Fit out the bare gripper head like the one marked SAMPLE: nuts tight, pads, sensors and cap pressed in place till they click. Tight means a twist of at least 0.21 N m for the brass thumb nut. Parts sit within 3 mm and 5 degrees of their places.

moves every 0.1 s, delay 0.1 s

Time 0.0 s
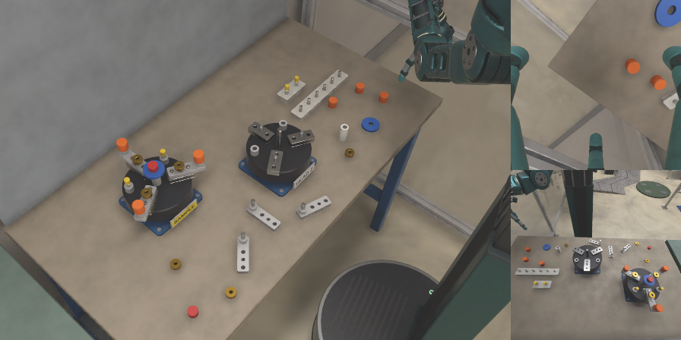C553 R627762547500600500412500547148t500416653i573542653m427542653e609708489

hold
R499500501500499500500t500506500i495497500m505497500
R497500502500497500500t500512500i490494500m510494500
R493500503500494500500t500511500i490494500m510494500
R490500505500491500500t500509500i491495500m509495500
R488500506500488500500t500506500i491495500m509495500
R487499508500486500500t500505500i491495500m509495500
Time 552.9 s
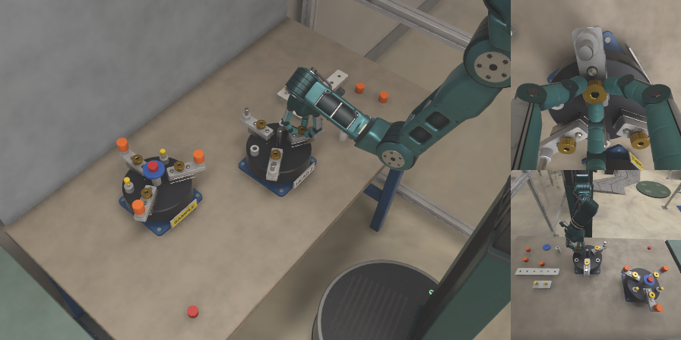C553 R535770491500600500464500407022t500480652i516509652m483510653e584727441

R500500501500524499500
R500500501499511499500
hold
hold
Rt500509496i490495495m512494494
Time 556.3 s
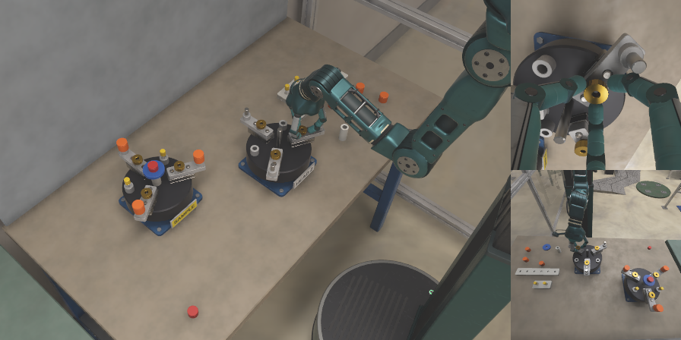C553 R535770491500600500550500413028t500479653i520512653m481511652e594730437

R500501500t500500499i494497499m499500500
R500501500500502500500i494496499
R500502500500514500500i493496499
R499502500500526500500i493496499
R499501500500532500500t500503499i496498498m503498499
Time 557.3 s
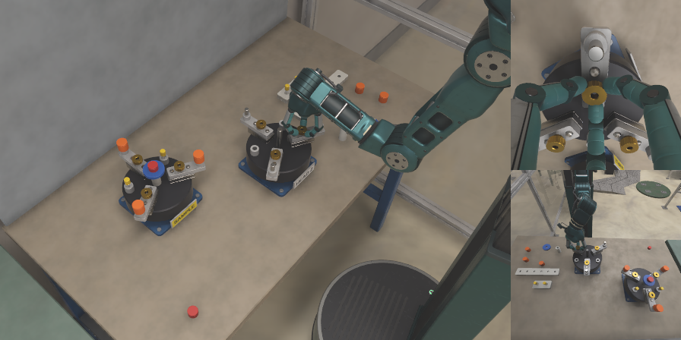C553 R535771491500600499479499402022t500480652i515509653m482510651e587728440

R498499501501534500500
R498499501501532499500
R499499502500521499500
hold
hold
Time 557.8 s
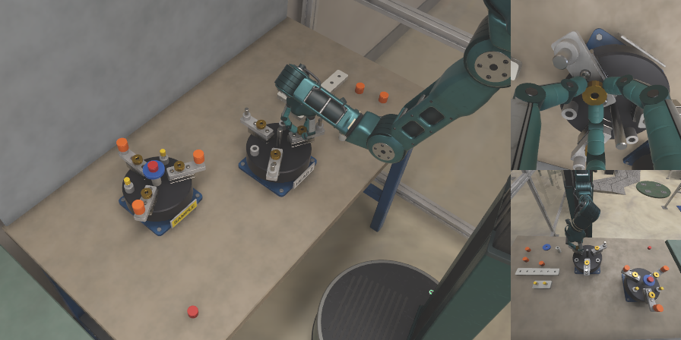C553 R535771491500600500436500423022t500480652i515509653m482510651e580725444

R500500500
hold
hold
Ri484490491m514491493
Rt500511495i487491492m512492494
Rt500505498i494496497m505497498
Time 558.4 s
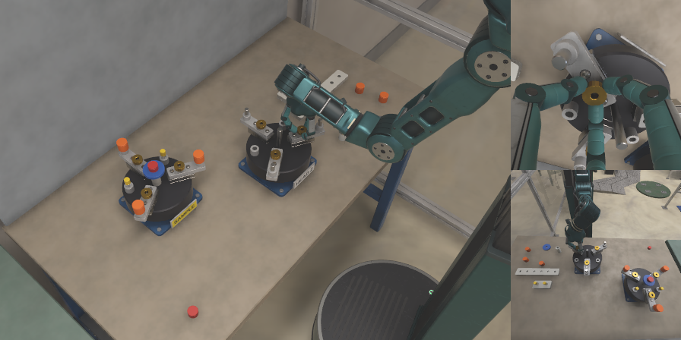C553 R535771491500600500436500423022t500480652i515509653m482510651e579725444

Rt500499500i501500500m499500500
Rt500499500
Rt500498500i501501500m499501500
Rt500498500i502501500m498501500
Rt500498500
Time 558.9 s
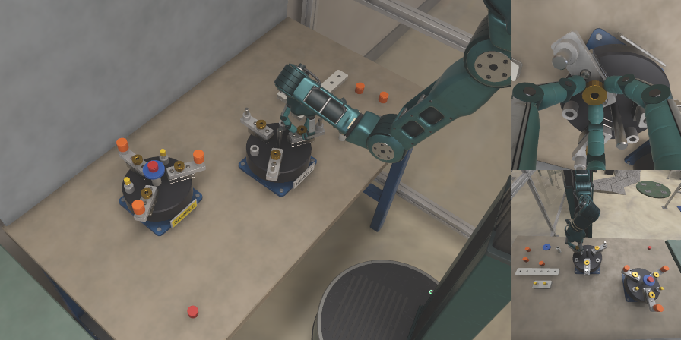C553 R535771491500600500436500423027t500478652i517510653m480511652e579725444

hold
Ri504502500
R500499501
R500498501500499500500
R500498501500486500500t500499500
R499499501500470500500
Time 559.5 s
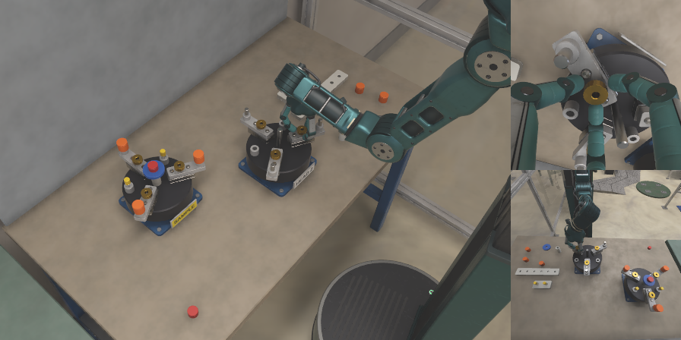C553 R535770491500600500436500423032t500476652i521512653m479512652e579725444

R500500500500461500500
R501500500500459501500
R501500500500458501500
R500500500500458501500
R500500500500459501500
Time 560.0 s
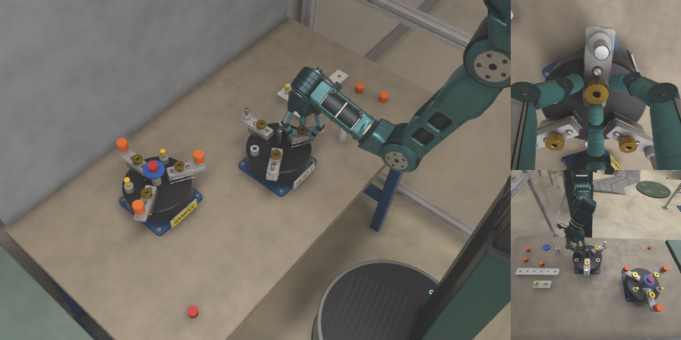C553 R535770492500600499497499400033t500475652i522513653m479512652e588728440

R501500500500460500500
R501499500501472500500
R500499500501488501500
hold
hold
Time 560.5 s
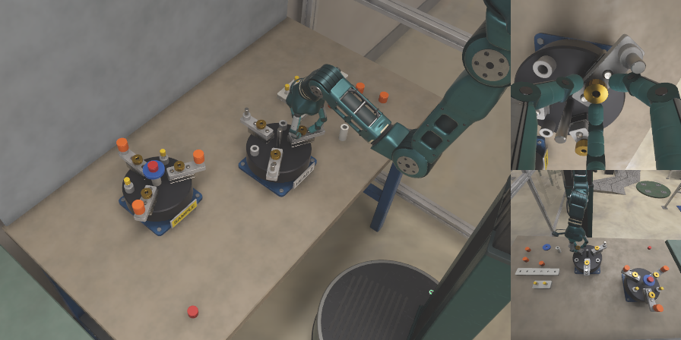C553 R535770492500600500550500413033t500475652i522513653m479512652e594730437

Rt500504500i495497499m503498500
hold
Rt500504500i495497499
Rt500504500i496498500m503498500
Rt500505500i501500500m499500500
Rt500503499i495497498m505497498
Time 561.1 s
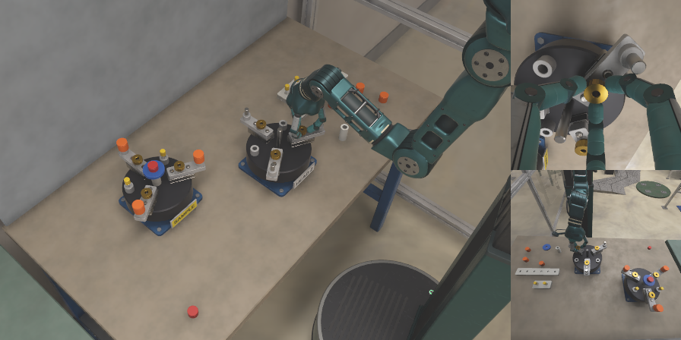C553 R535770492500600500550500413025t500480653i518510653m481511652e595730437

Rt500508496i488493494m511494495
Rt500512493i482490490m517490491
R500500500500503500500i484491491
R500500500500509500500
R500499500500514500500t500511495
R500499500500516500500
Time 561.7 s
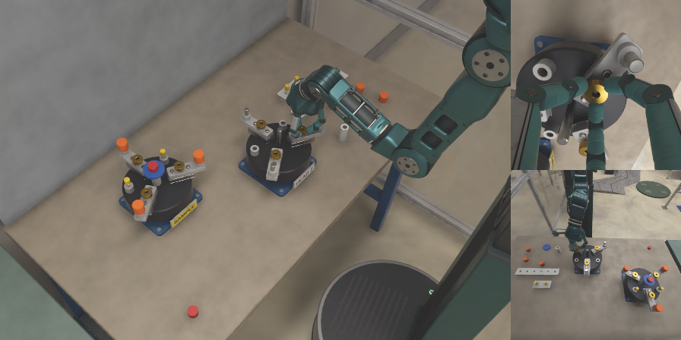C553 R535770492500600500542500409022t500481652i516509652m483510652e594730437

R500500500500517500500
R500499500500517500500
R500499500500516499500
R500500500500516499500
R500500500500517500500
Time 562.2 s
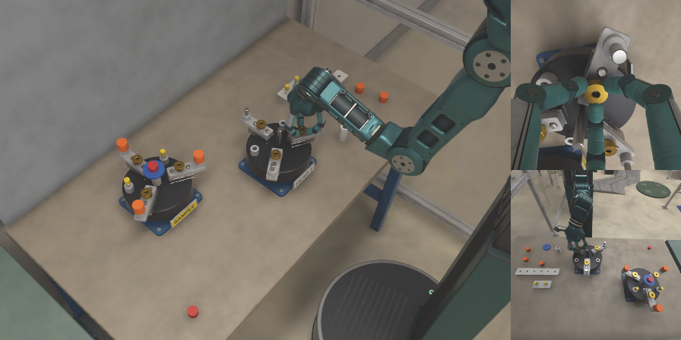C553 R535770492500600500514500401022t500481652i516509652m482510652e591729438

R500500500500517500500
R500500500500517500500
R500500500500517500500
R500500500500516500500
R500500500500516499500
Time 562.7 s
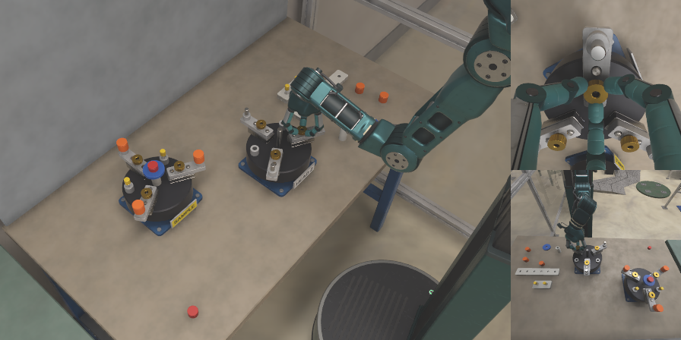C553 R535770491500600500482500402022t500481652i516509652m483510652e587728440

R500500500500517499500
R500499500500517500500
R500500500500516500500
R500500500500516500500
R500499500500517500500
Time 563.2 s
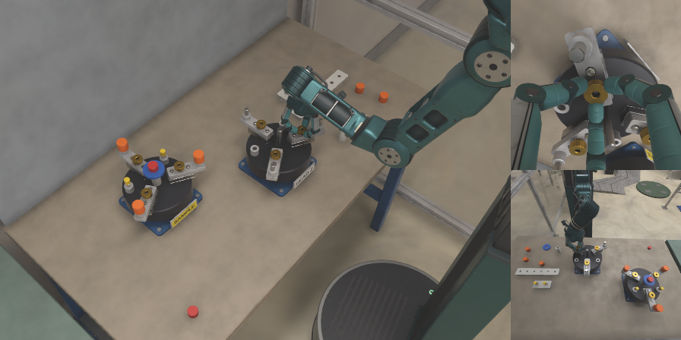C553 R535770491500600500454500411022t500481652i516509652m483510652e583727442

R500499500500517500500
R500499500499514499500
hold
R500499500500502500500
hold
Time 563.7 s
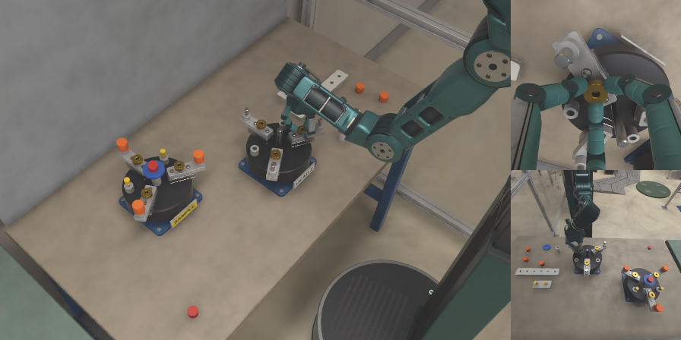C553 R535770491500600500436500423022t500481652i516509652m483510652e579725444

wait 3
R499499500
hold
hold
Rt500507497i491495496m509495496
Rt500501499i498499499m502499499
Rt500499500i501500500m499500500
Rt500499500i501501500m499501500
R500499500t500498500i501501500m498501500
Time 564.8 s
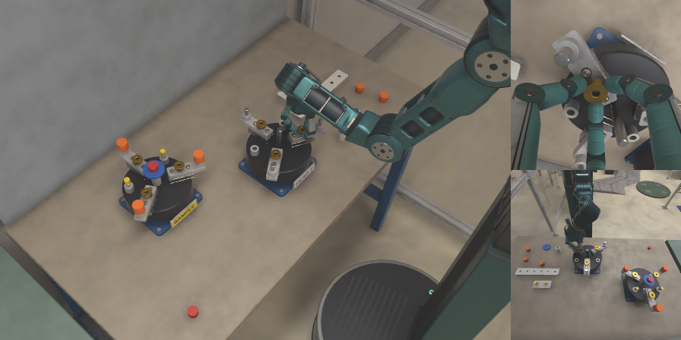C553 R535770491500600500436500423025t500479652i518510652m482511652e579725444

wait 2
R500500500
hold
R500501499
R499502499500494500500
R499502499500478500500i501501500
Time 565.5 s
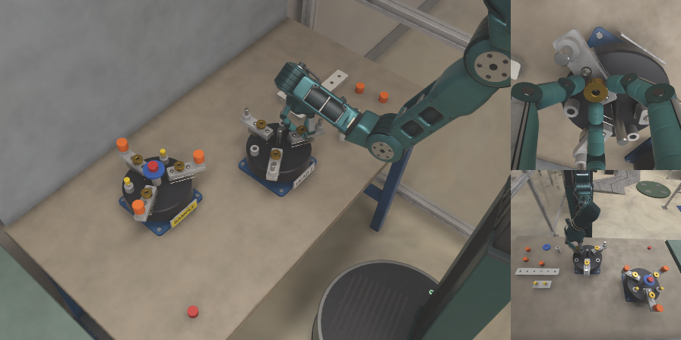C553 R535770491500600500436500423029t500477652i519511652m480512652e579725444

R500500500500465500500
R501500500500459500500
R501500500500458500500
R501500500500458501500
R500500500500458501500t500499500i501501500m499500500
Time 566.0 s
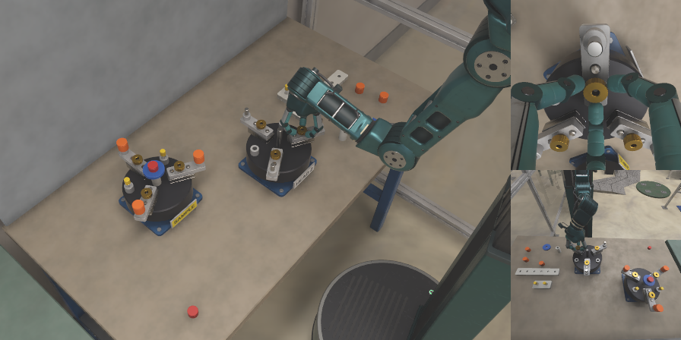C553 R535770491501600500489500401030t500477652i520512652m480512652e587728440

R500500500500459500500
R500500500500465500500
R501500500500480501500t500499500
hold
Rm499500500
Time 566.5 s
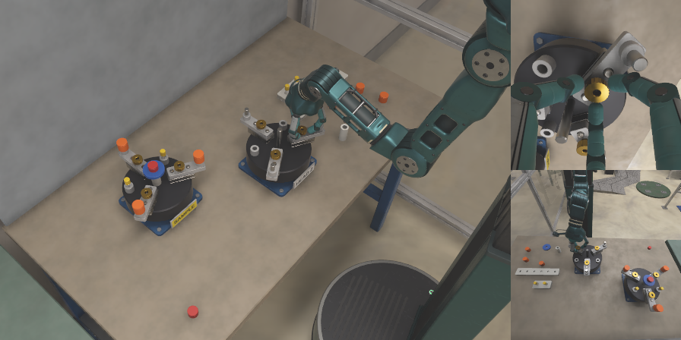C553 R535770491500600500549500413032t500476652i521512652m479512652e594730438

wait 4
R500501500
hold
hold
Rt500501500i499499500m501500500
Rt500504500i496498500m504498500
hold
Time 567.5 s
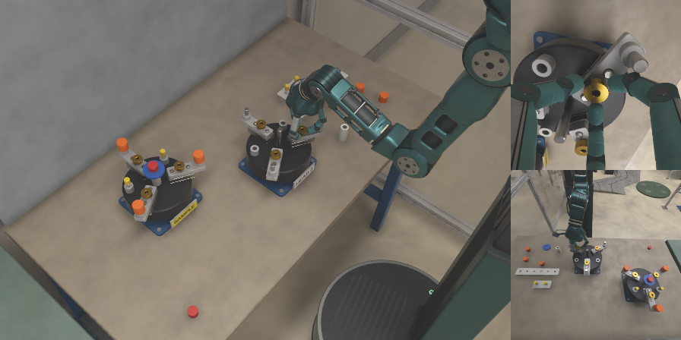C553 R535770491500600500550500413032t500475652i521512652m479512652e594730437

Rt500504500i496498500m504498500
Rt500499500i501500500m504498500
R500500499500506500500m504498500
R500501499500512500500t500503499i496498498m502499499
R500501500500516500500t500509497i490494496m507496496
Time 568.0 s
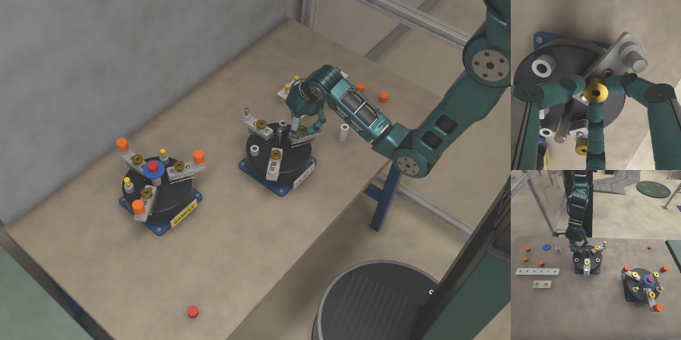C553 R535770491500600499547500412026t500477652i519511653m483510653e594730437

R500500501500517500500t500511496i487492495m509494495
R500499500500517500500
R500499500500516499500i489493495m509494495
R499499500500516499500i491494495
R499499500500517500500m509494495
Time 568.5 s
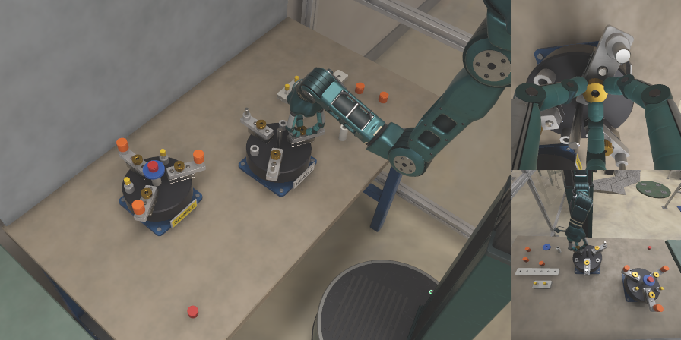C553 R535771491500600499519499402020t500481652i516509652m485509651e591729438

R500499500501517500500
R500499500500517500500t500509496i489493494m510493495
R500499500500517500500t500510496i488493494m511493494
R500500500500516500500m510493494
R500499500500516500500m510493494
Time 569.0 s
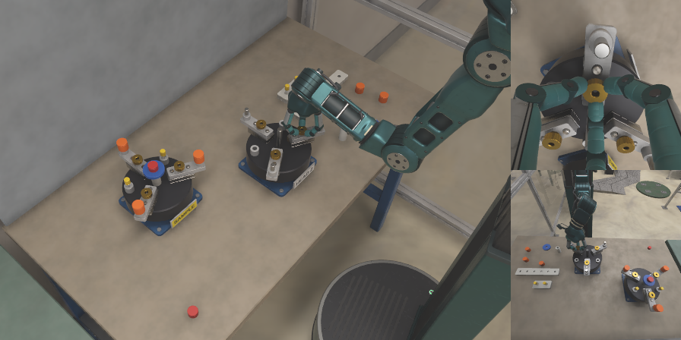C553 R535771491500600500488500401020t500481652i516509652m485509651e588728440

R500499499500517500500i488492493m511492493
R500500499500517499500t500512495i486491492m513491493
R500500500500516499500i486491492m513491493
R500500500500513500500i486491492m512491493
R500500500500509500500i486491492m512491493
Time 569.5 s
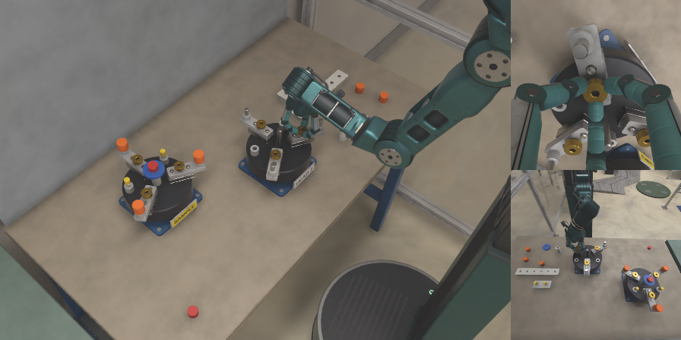C553 R535771491500600500460500408020t500481652i516509652m485509651e583727442

R500499500500507500500i486491492m512491493
R500500500500506500500i486491492m512491493
R500500500500498500500i486491492m512491493
Ri486490492m512491493
Ri486490492m511491493
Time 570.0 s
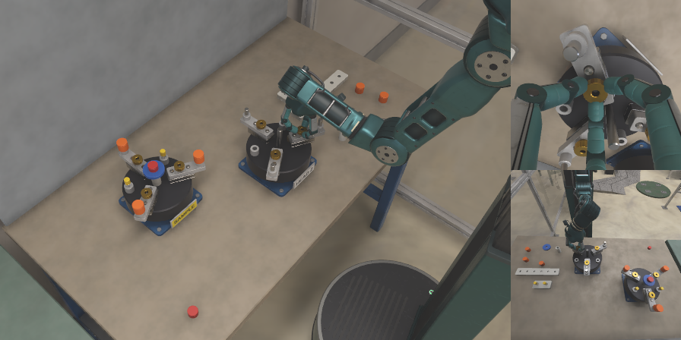C553 R535771491500600500452500413019t500481652i516509652m485508651e582726443

Ri486490492m511491493
Ri486490492m511491493
Rt500508497i491493496m508494496
Rt500502499i498498499m502498499
Rt500499500i501500500m499500500
Rt500499500i501501500m499501500
Rt500498500i501501500m499501500
Rt500498500i502501500m498501500
Rt500497499i502501499
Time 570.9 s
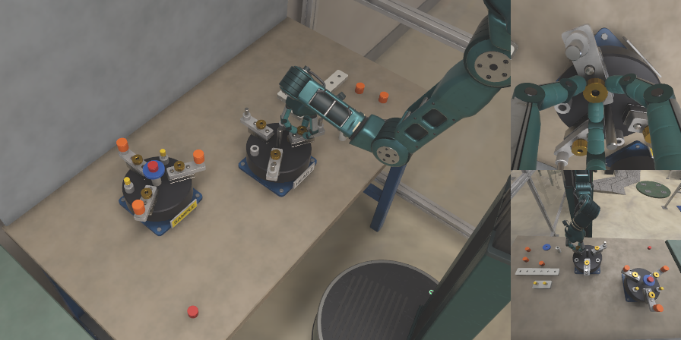C553 R535770491500600500453500412025t500478652i518511652m483510652e582726442

Rt500498500m498501500
Ri502501500m497502500
hold
hold
hold
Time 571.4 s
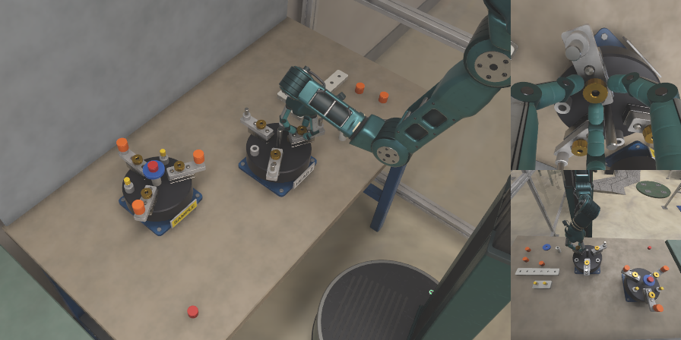C553 R535771491500600500453500412031t500476652i520512652m480512652e582726442

R501499500500497500500
R501499500500487500500
R501500500500478500500t500499500
R500500500500473500500
R500500500500476500500
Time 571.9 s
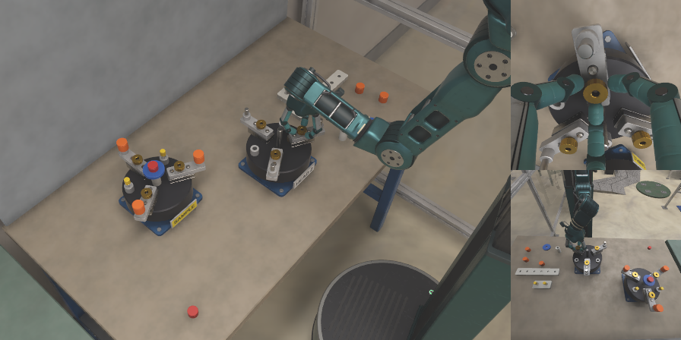C553 R535770491500600500473500404031t500476652i521512652m479512652e585727441

R500499500500486500500m499501501
R500500500
hold
hold
Rt500502500i499499500m502499500
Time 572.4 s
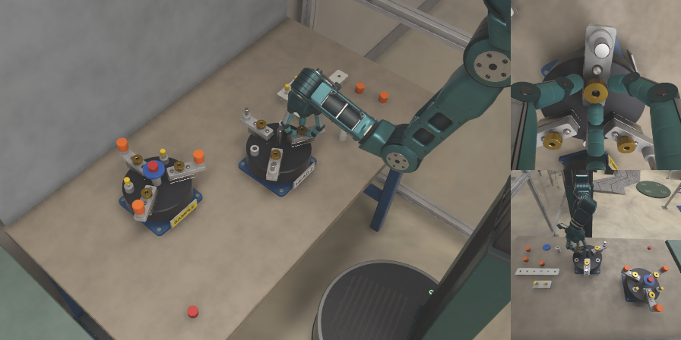C553 R535770491500600500491500400032t500475652i521512652m479512652e588728440

Rt500505500i497498500m504498500
Rm504498500
Rt500505500i496498500m504497500
Rt500499500i499499500m504497500
Rt500504498i496497498m505497498
Rt500514493i483490490m517490490
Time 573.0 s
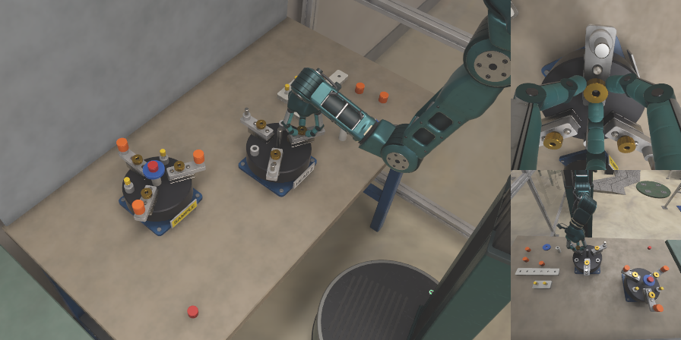C553 R535770491500600500491500400025t500478653i518511653m483510653e588728440

Rt500524488i472484482m527484481
Rt500526485i469482478m530482477
R500499500500502500500t500525486
R500500500500504500500
R500500500500506500500
